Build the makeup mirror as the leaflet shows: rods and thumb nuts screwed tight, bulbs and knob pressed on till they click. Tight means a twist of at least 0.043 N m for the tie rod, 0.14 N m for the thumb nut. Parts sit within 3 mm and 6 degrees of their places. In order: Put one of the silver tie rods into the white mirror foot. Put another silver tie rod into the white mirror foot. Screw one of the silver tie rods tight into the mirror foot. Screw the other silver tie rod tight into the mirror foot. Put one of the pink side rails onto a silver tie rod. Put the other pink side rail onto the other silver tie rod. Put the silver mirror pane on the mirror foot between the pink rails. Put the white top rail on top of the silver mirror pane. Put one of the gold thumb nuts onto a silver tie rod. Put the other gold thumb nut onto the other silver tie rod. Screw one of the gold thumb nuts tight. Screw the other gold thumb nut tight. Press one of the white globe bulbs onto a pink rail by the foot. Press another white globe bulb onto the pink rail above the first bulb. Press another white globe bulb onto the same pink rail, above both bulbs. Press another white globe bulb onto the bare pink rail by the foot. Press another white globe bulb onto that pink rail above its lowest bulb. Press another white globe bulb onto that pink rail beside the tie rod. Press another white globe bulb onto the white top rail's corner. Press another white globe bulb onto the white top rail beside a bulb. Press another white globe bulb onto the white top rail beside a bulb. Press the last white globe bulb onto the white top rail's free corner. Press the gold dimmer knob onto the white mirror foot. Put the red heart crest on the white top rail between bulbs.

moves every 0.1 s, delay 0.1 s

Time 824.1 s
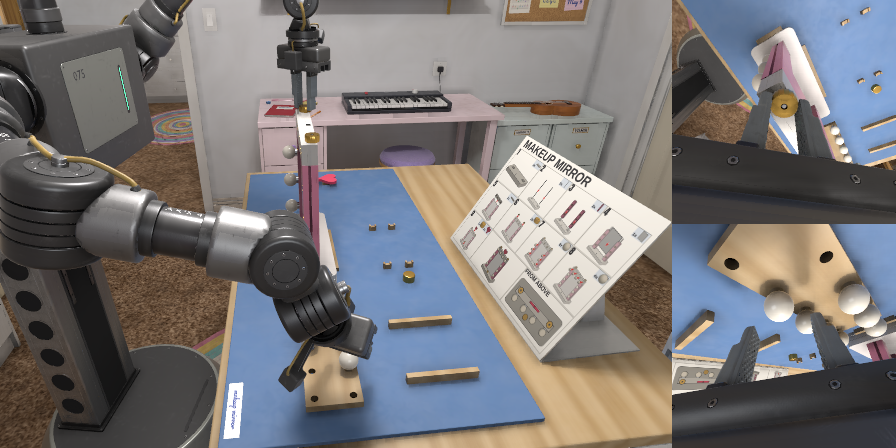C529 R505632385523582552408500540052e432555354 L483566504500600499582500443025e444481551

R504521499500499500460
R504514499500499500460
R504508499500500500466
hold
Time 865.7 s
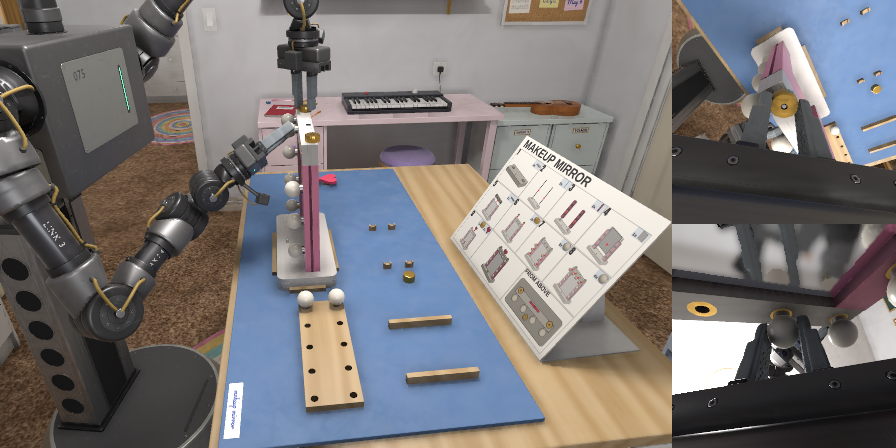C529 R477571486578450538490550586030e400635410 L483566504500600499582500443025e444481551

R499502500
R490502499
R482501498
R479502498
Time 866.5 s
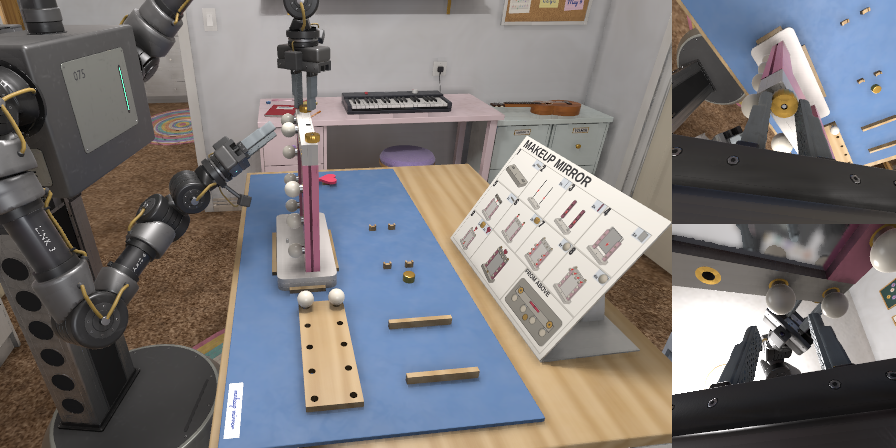C529 R467572484578450538490550586053e392637407 L483566504500600499582499443025e444481551

R497539455500499512500
R498543453499498521500e469490447
R499542455499498527500e475486449
R501541461499498531500e482483455 L503502500
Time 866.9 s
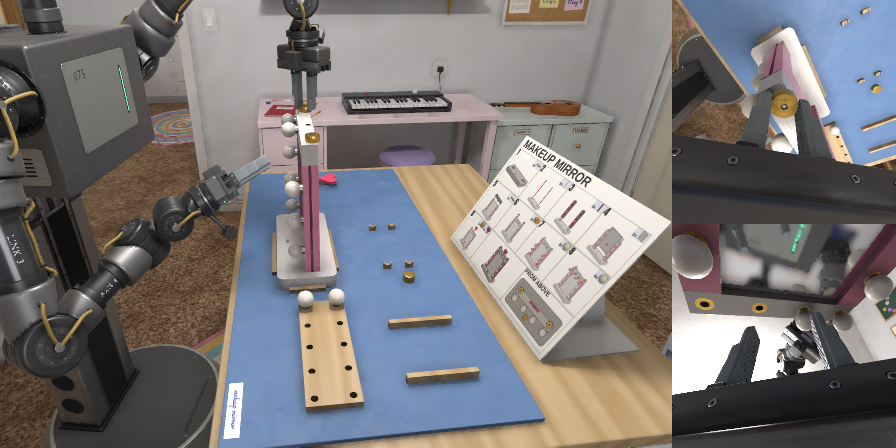C529 R465586467585464540481548585054e382635388 L483566504500600499582500443025e444481551

R504540465499499533500e493480459
R512538469499500533500e511474461
R519536471499502533500e528464459
R522530475499504528500e533460462
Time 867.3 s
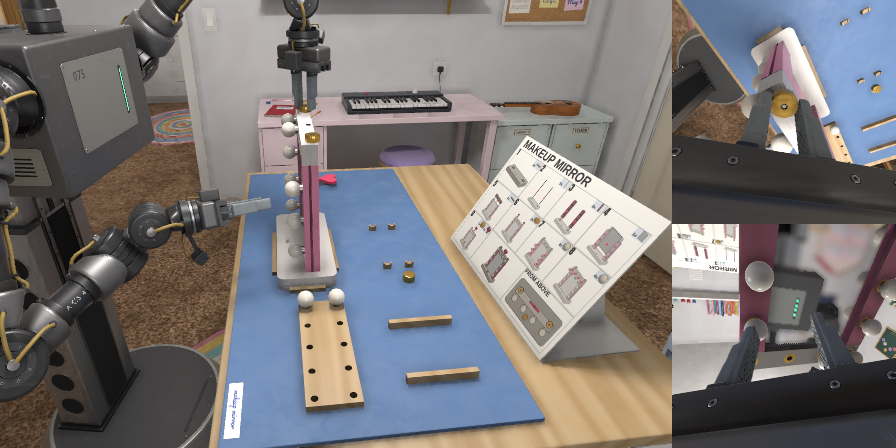C529 R466602452591505541460536584054e382624368 L483566504500600499582500443025e444481551

R520524479499504521500e533456467
R518521483499504518500e536447467
R516519484499503518500e539436469
R514519484499504518500e541429475
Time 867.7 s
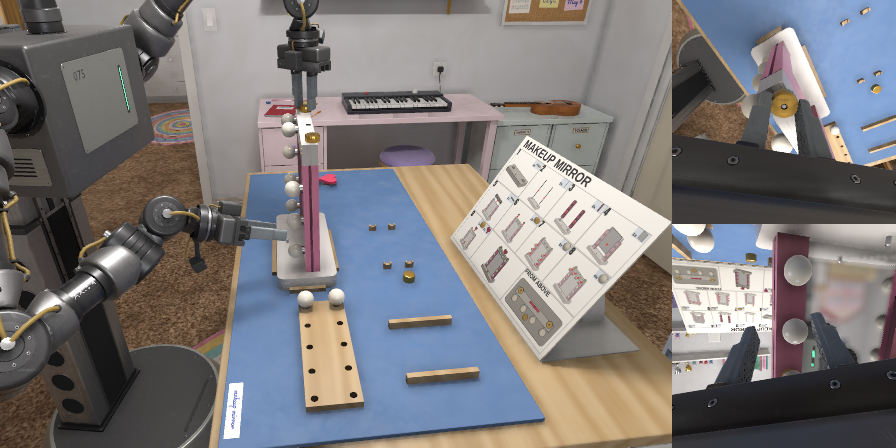C529 R473612443587535536455523586054e399604353 L483566504500600499582500443025e444481551

R513519482499504517500e541427485
R513518482499504517500
R514520481499504518500
R518526476498506524500
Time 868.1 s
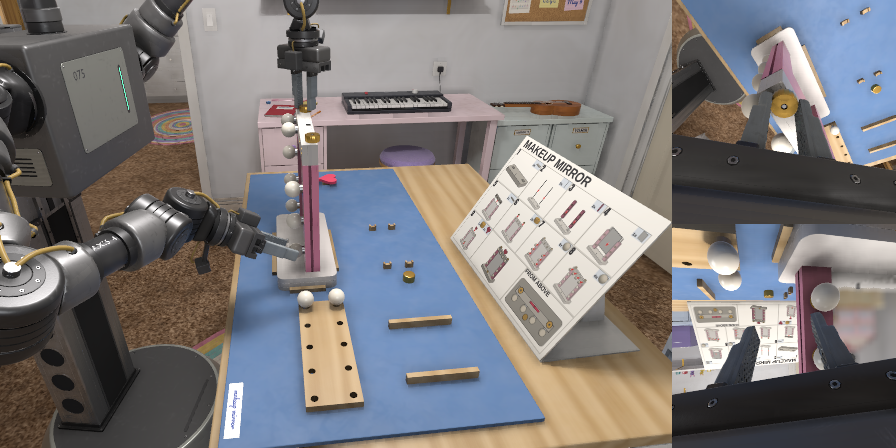C529 R479618436579554531456514589054e416577347 L483566504500600499582500443025e444481551

R520531473498507528500
R518526475498507525500
R512520483498505518500
R507511492499503510500
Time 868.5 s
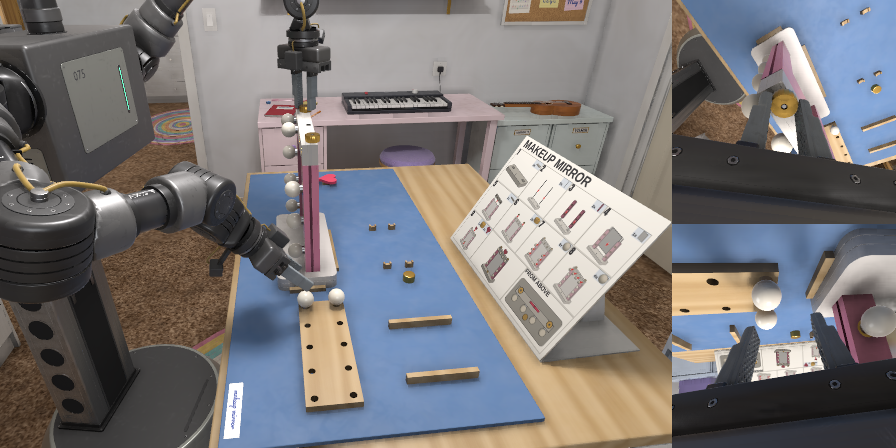C529 R486628426560577523461502592054e427562351 L483566504500600499582500443025e444481551

hold
hold
hold
R501503501500499500494
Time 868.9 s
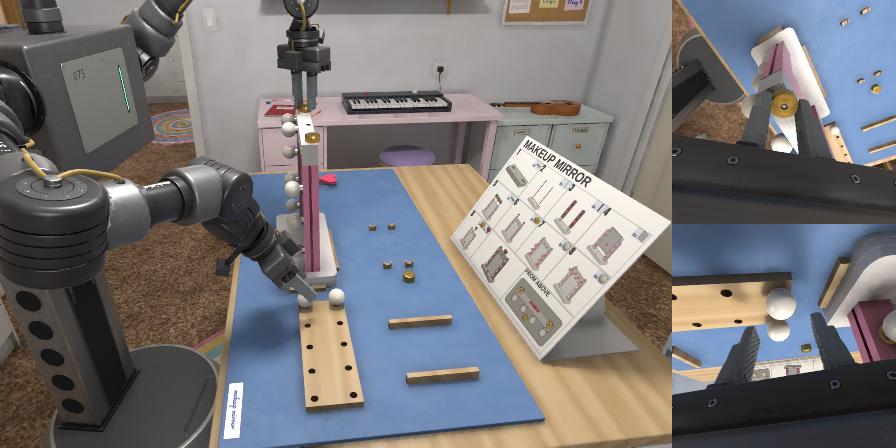C529 R487630424553582521464500593054e430560353 L483566504500600499582500443025e444481551

R501510500
R501518500
R502521500500500501505e497505498
R502520500500500500460
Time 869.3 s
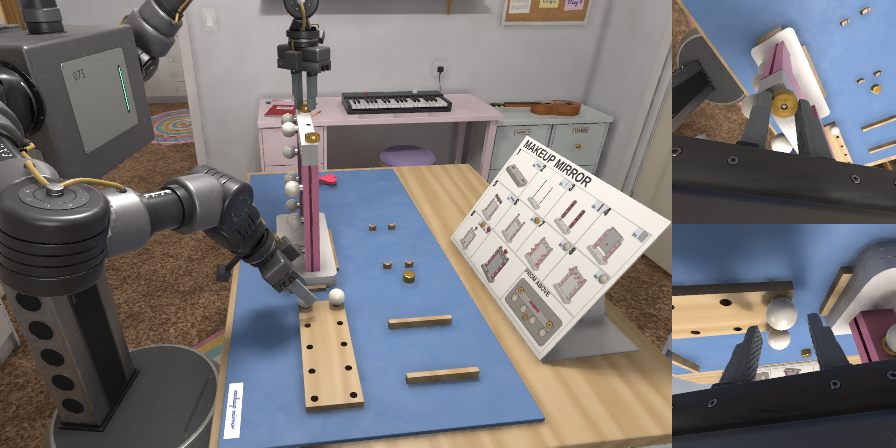C529 R487634424553582521463500593048e429562353 L483566504500600499582500443025e444481551

R502513500500500500460
R501508500500500500460
R502503500500500500465
hold
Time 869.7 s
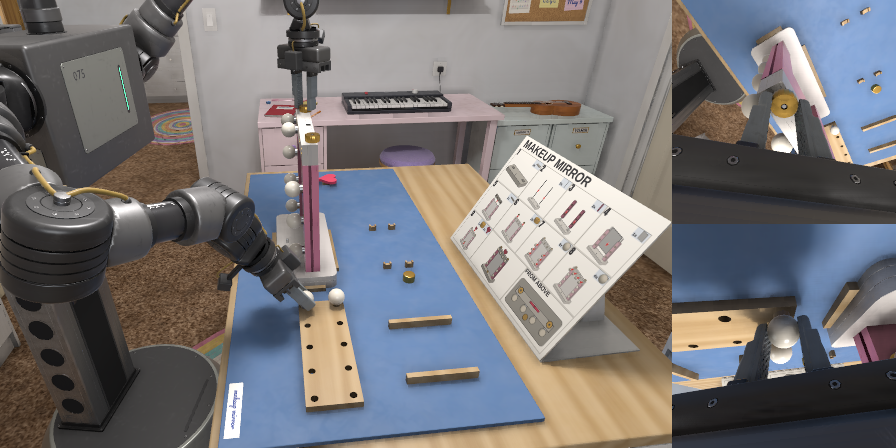C529 R487638424553582521463500593028e429565354 L483566504500600499582500443025e444481551

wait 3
R502490500
R501476500500499501500
R494466504500494501500
R483468510500488502500
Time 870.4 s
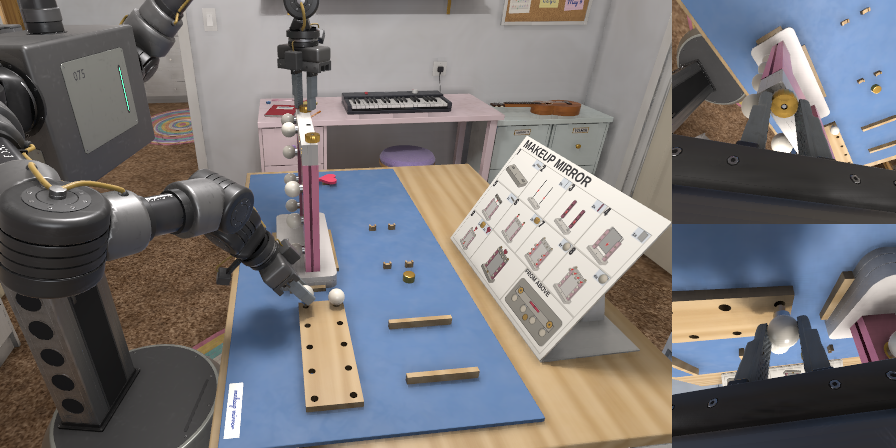C529 R487633424553582522462500593028e429562353 L483566504500600499582500443025e444481551

R470482519501479502500
R461498528501471501500e486497486
R459504536503467497500e486504489
R461501540505467494500
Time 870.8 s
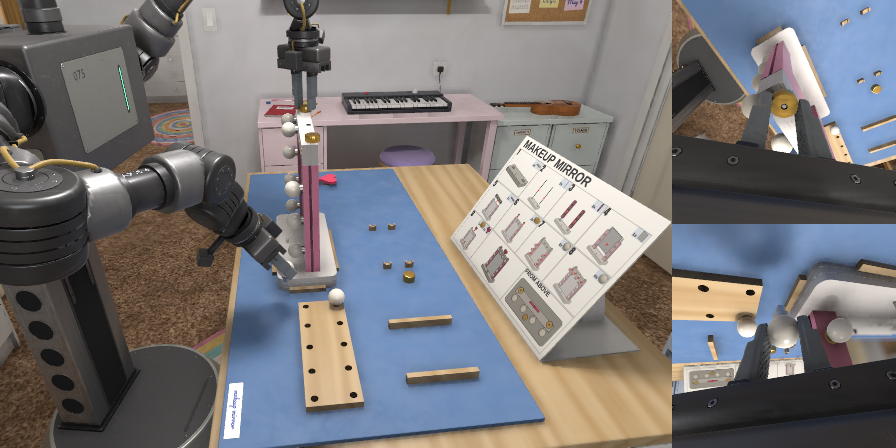C529 R475624431544583535439499579028e426557350 L483566504500600499582500443025e444481551

R465494544508469491500
R467488548511470488500
R471483549513472485500
R474478550515475483500
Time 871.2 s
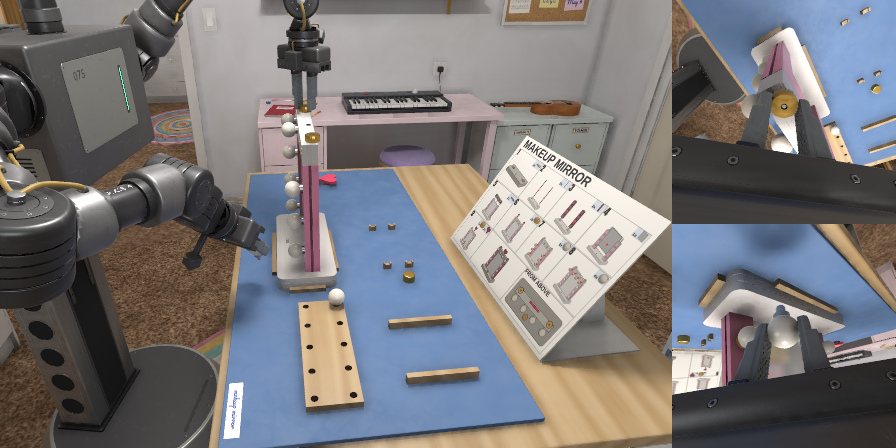C529 R459622449532573560411503545028e423563348 L483566504500600499582500443025e444481551

R477472550518478481500
R480466548521481480500
R484461545523485479500e493530507
R489456542524490478500
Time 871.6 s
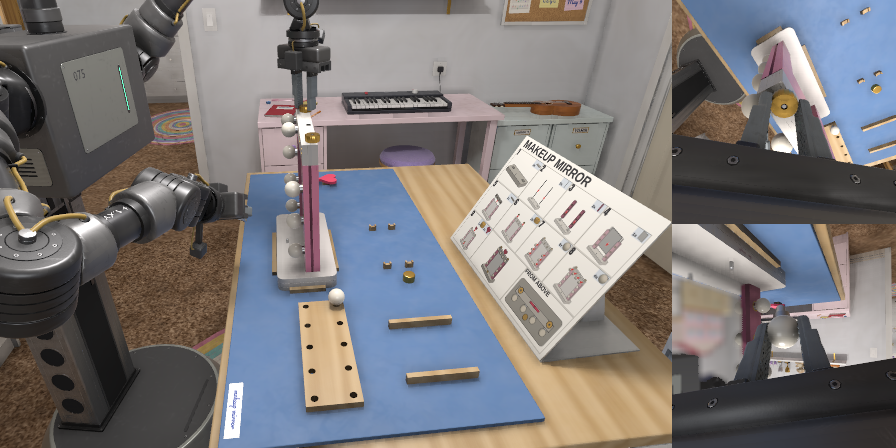C529 R449610469525548584404520517028e421574349 L483566504500600499582500443025e444481551

R494453537525495478500
R500450531527500478500
R507450522527505479500
R514452513527510481500
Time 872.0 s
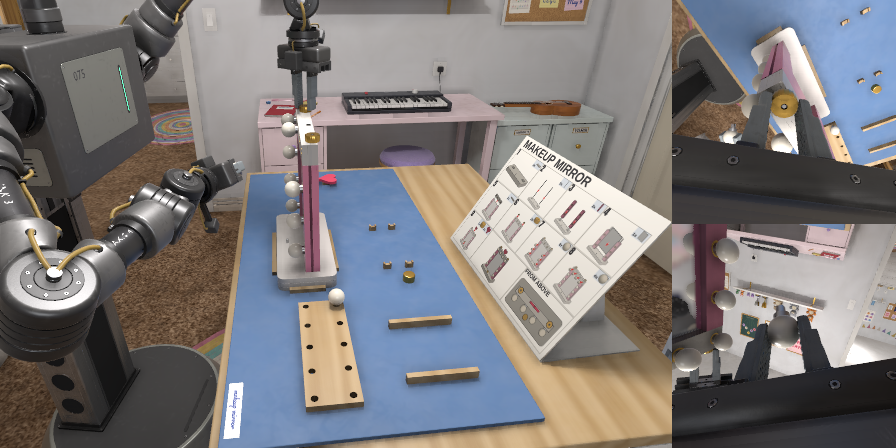C529 R445591485525509596412543519028e419588355 L483566504500600499582500443025e444481551

R520455503526515483500
R525461494525520485500e481550533
R528470486523524489500e477550536
R530479479521527492500
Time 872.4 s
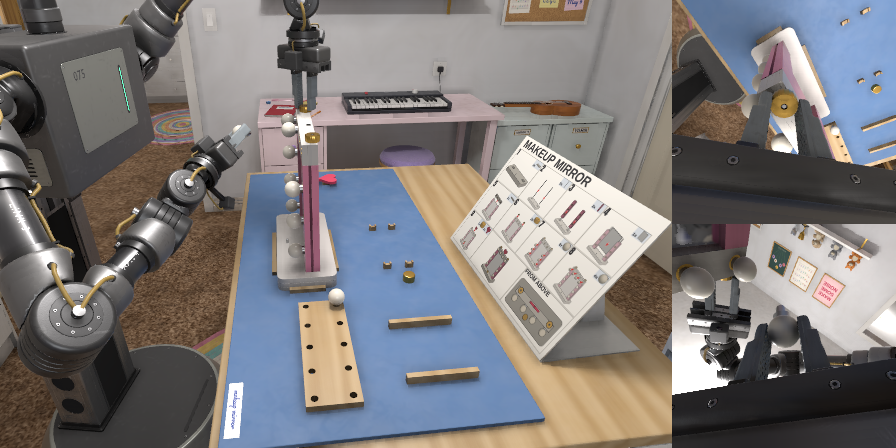C529 R451571487539468586430551550028e414607366 L483566504500600499582500443025e444481551

R531490473518529496500
R531500469516531499500
R528512469514531502500
R525519471511529505500
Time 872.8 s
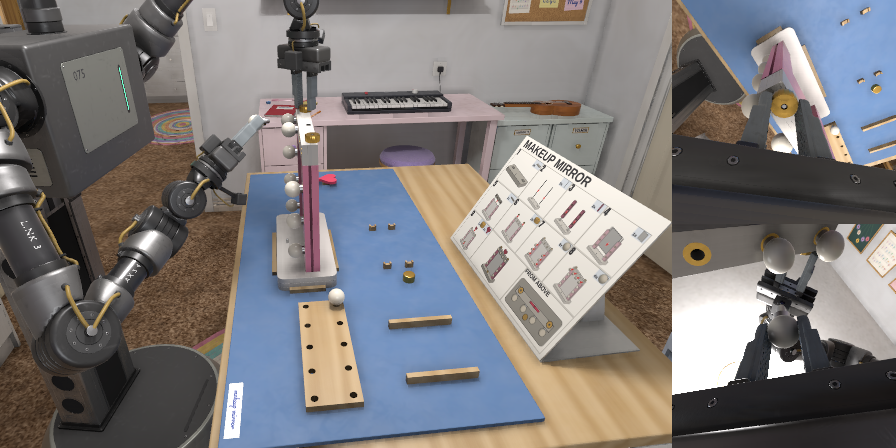C529 R462565477563445555461539583028e404624382 L483566504500600499582500443025e444481551

R524518479508522505500
R523513488505514504500
R521508496
R518505501
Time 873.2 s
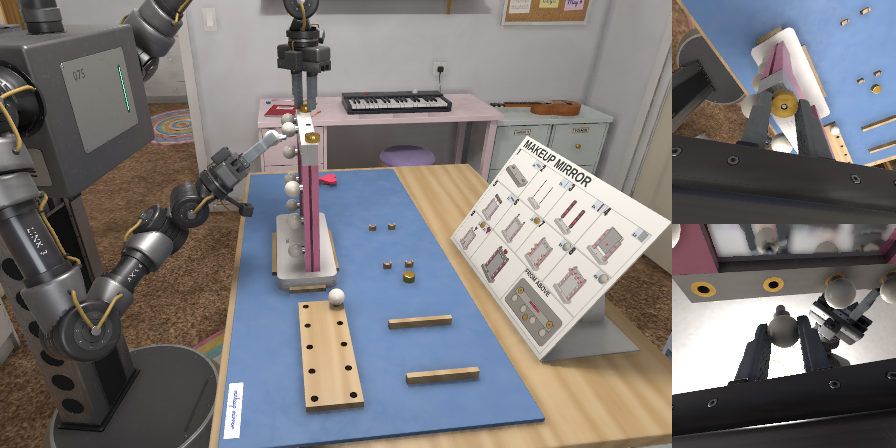C529 R471570468579444526487527596028e395634397 L483566504500600499582500443025e444481551

R512503502
R506503501
hold
hold
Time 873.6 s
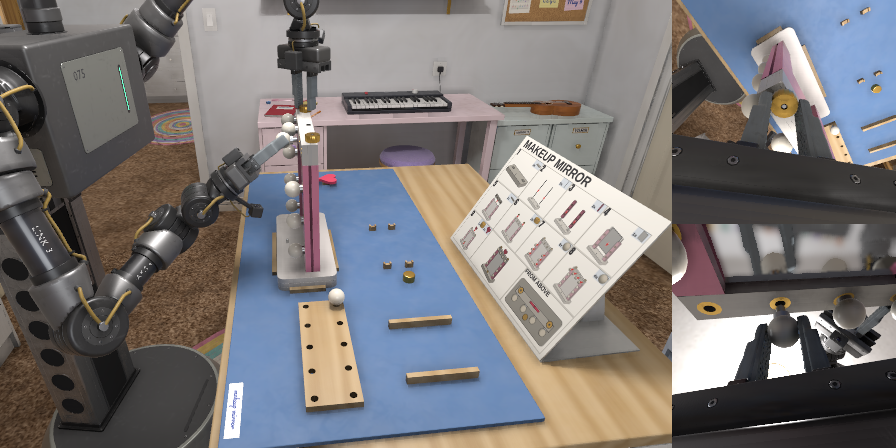C529 R475571468579444525488526596028e397633399 L483566504500600499582500443025e444481551

R502503500
R504504501
R505504501
R506502501e501500501
R507502501
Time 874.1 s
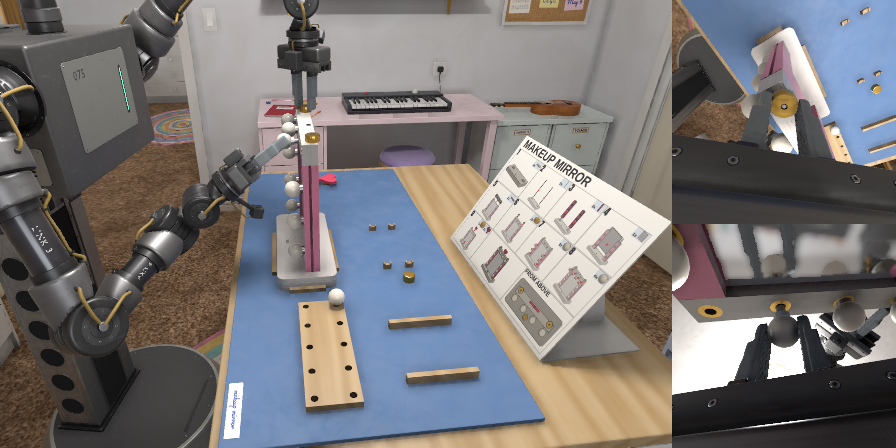C529 R476572468579444525488526596028e398633399 L483566504500600499582500443025e444481551

R507503501
R507503501
R507503500
R506503500
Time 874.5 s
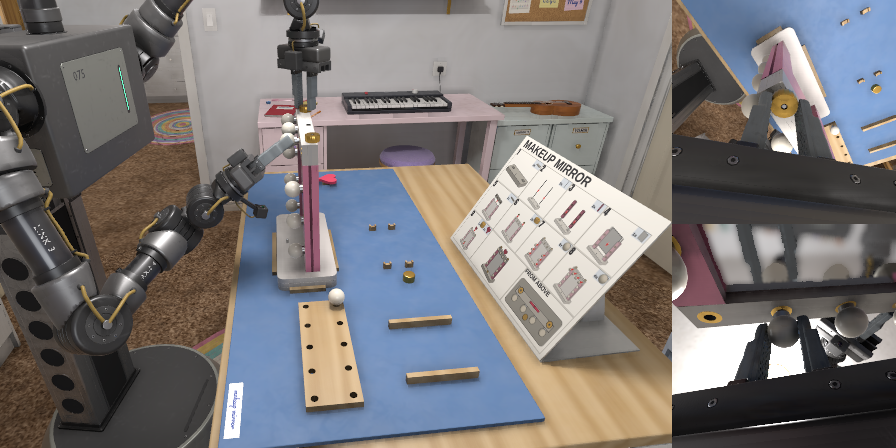C529 R478571468579444525488526596028e400633399 L483566504500600499582500443025e444481551

hold
R504504500
hold
R503502499
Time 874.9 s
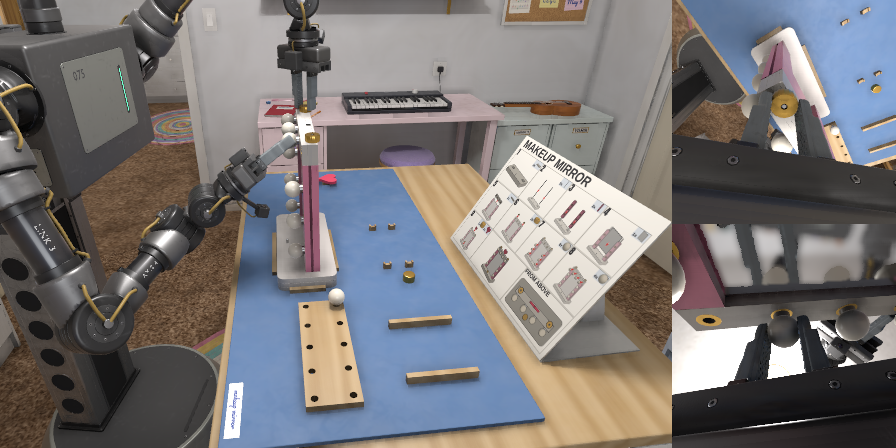C529 R479571469579444525488526596028e400632399 L483566504500600499582500443025e444481551

R502503499
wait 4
R502504499500500501522
hold
R501504500
hold
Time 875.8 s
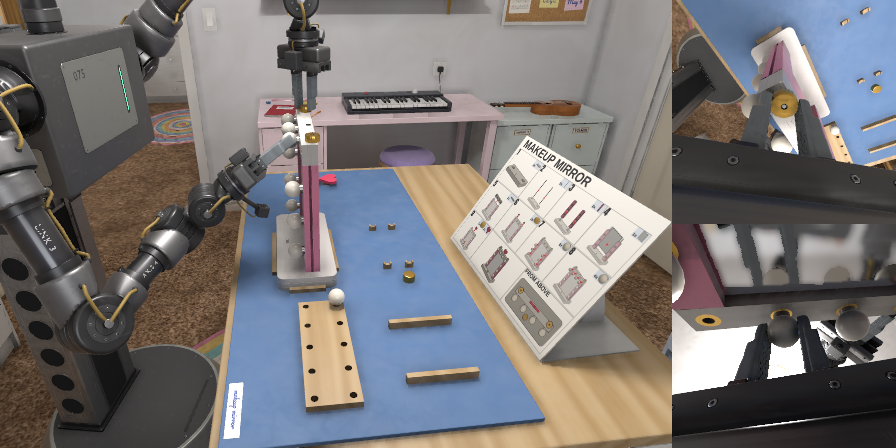C529 R479571468579445525488526596030e400632399 L483566504500600499582500443025e444481551

R499502501500500500500
R492502500
R484502499
R480502498
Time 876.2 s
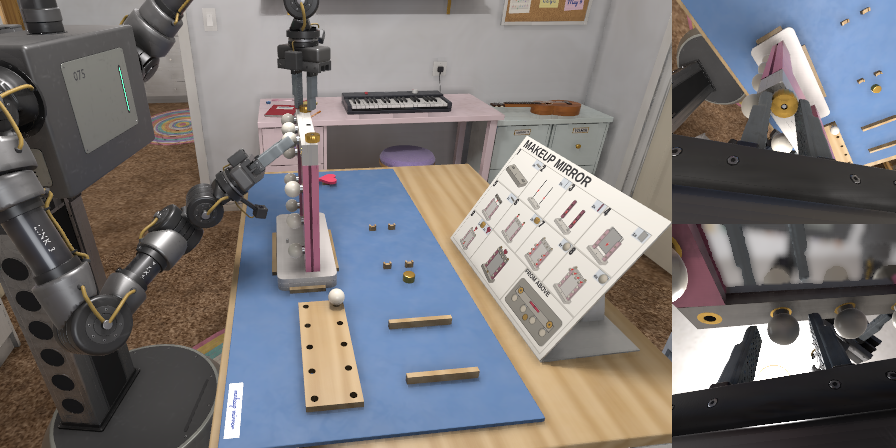C529 R477572468580445525488526596050e399633399 L483566504500600499582500443025e444481551

R481503496500500500504
R489507487
R499514476500500501500
R506523462500500505500
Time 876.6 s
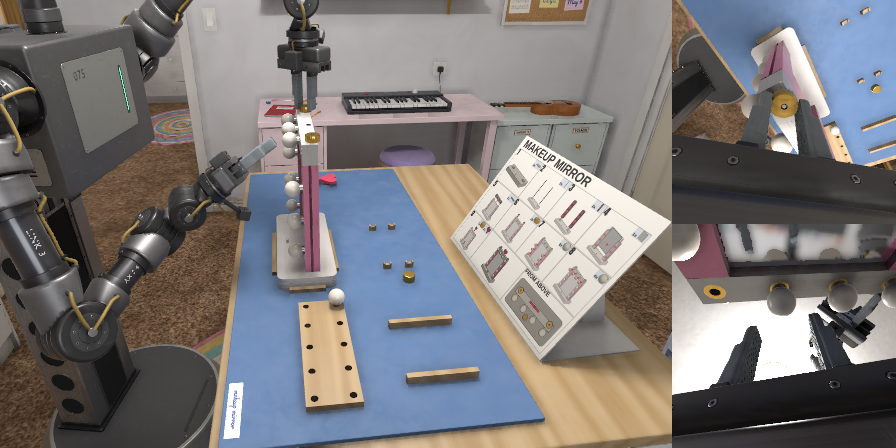C529 R469573466580445525488526596052e392635396 L483566504500600499582500443025e444481551

R508531452500501511500e477487452
R510534446500501519500e476482447
R512535446500501526500e478477447
R512536449500501531500e483474451
